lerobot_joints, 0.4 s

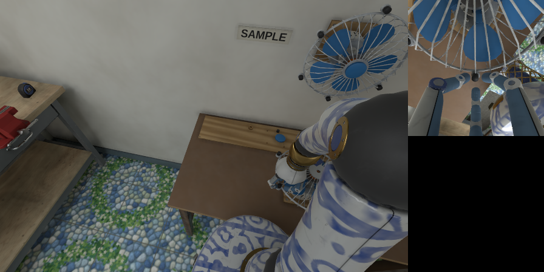R joints -39 9 -47 139 11 34 164, 351 -35 923, 2 -2 -100, -100 2 -2, 26, tips 0 -21 147, 18 10 147, -18 10 146. Torso joints 530. Base. Camera 14 168 1548, 61 14 -78, 23 -97 0
{"j1.pos": -38.6, "j2.pos": 9.4, "j3.pos": -47.0, "j4.pos": 138.9, "j5.pos": 10.8, "j6.pos": 34.0, "j7.pos": 164.4, "grip.pos": 18, "thumb_x.pos": 0.0, "thumb_y.pos": -21.1, "thumb_z.pos": 146.8, "index_x.pos": 18.3, "index_y.pos": 10.3, "index_z.pos": 146.5, "middle_x.pos": -18.0, "middle_y.pos": 10.1, "middle_z.pos": 146.2, "t1.pos": 529.7, "forward.pos": 0.0, "left.pos": 0.0, "turn_left.pos": 0.0}

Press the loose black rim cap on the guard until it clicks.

{"j1.pos": -38.2, "j2.pos": 8.9, "j3.pos": -47.3, "j4.pos": 138.2, "j5.pos": 10.6, "j6.pos": 35.3, "j7.pos": 164.0, "grip.pos": 18, "thumb_x.pos": 0.0, "thumb_y.pos": -19.6, "thumb_z.pos": 146.8, "index_x.pos": 17.3, "index_y.pos": 9.8, "index_z.pos": 146.5, "middle_x.pos": -18.0, "middle_y.pos": 10.0, "middle_z.pos": 146.3, "t1.pos": 529.7, "forward.pos": -0.1, "left.pos": 0.0, "turn_left.pos": 0.0}
